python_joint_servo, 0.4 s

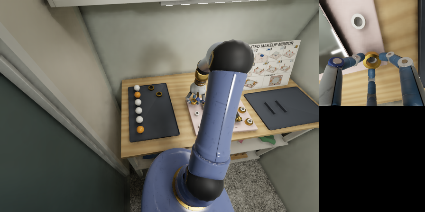R joints 18 34 0 101 0 45 -59, 506 -151 56, 0 0 -100, 76 65 0, 36, tips 0 -26 146, 23 13 146, -22 12 146. Torso joints 531. Base. Camera 13 140 706, 59 -9 -80, -15 -99 0
arm.servo_j([0.319, 0.588, -0.006, 1.770, 0.002, 0.784, -1.033])
arm.gripper.move(0.036)
arm.move_thumb(0.000, -0.026, 0.146)
arm.move_index(0.023, 0.013, 0.146)
arm.move_middle(-0.022, 0.012, 0.146)
torso.move(0.531)
base.move(0.000, 0.000, 0.000)

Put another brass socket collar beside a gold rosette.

arm.servo_j([0.320, 0.595, -0.006, 1.773, 0.002, 0.773, -1.033])
arm.gripper.move(0.021)
arm.move_thumb(0.000, -0.013, 0.141)
arm.move_index(0.005, 0.002, 0.138)
arm.move_middle(-0.005, 0.002, 0.137)
